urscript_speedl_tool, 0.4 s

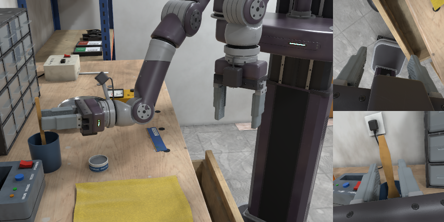R -269 344 710, -90 -9 -42, -42 0 91, 33. L 151 320 676, 2 100 -6, -81 5 58, 73. Camera 1343, 0 41 91, 100 0 0

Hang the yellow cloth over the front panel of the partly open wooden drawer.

speedl(in_tool([0.044, 0.023, -0.098, -0.04, -0.01, -0.01]), a=5) # right
rq_move(139) # right
speedl(in_tool([0.196, 0.057, 0.084, 0.31, 0.61, -0.46]), a=5) # left
rq_move(94) # left
